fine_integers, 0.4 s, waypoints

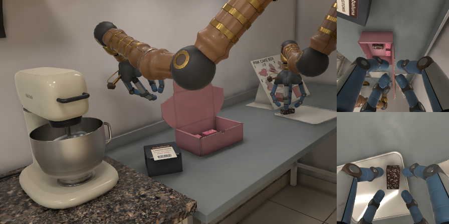R 507 -444 916, 0 0 -100, 33 -94 0, 65, tips 0 -42 179, 42 0 179, 0 43 179, -42 0 179. L 676 290 1113, -6 -57 -82, 76 50 -41, 32, tips 0 26 179, 25 0 179, 0 -26 179, -25 0 179. Base. Camera -216 995 1351, 73 -63 -27, -67 -74 -8
50651,-44413,91603,30932,5274,35,6491,0,-4190,17898,4186,43,17868,6,4261,17876,-4203,-35,17919,67599,28983,111274,12082,25468,-8400,3182,0,2584,17858,2546,13,17850,-16,-2558,17871,-2537,0,17871,0,0,0

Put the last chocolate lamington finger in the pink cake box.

50962,-44397,88943,30934,5277,31,6507,0,-4197,17896,4196,43,17863,6,4196,17866,-4128,-48,17909,67579,28979,111280,12083,25474,-8390,3155,0,2589,17858,2579,22,17865,-17,-2541,17897,-2570,-5,17886,2,-1,0
